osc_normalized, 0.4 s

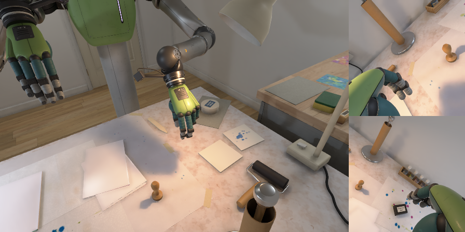R 594 -171 332, 0 0 -100, 99 17 0, 96, tips 15 -12 123, 21 106 124, 4 106 125, -13 107 122, -28 104 102. L 632 123 120, 0 -1 -100, -100 -5 0, 45, tips 15 -17 124, 24 -77 125, 6 -77 125, -10 -40 66, -21 -38 60. Camera 1101 -39 539, -77 24 -59, 34 94 -7

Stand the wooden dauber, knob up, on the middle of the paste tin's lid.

[0.000, 0.000, 0.000, 0.000, 0.000, 0.000, -1.00, 0.000, 0.000, 0.000, 0.000, 0.000, 0.000, 0.000, 0.000, 0.000, 0.000, 0.000, 0.000, 0.000, 0.000, 0.000, 0.401, -0.428, -0.005, 0.002, 0.002, -0.110, 0.00, 0.000, 0.000, 0.000, 0.000, 0.000, 0.000, 0.000, -0.008, 0.002, 0.000, 0.000, 0.000, -0.001, -0.007, 0.000]
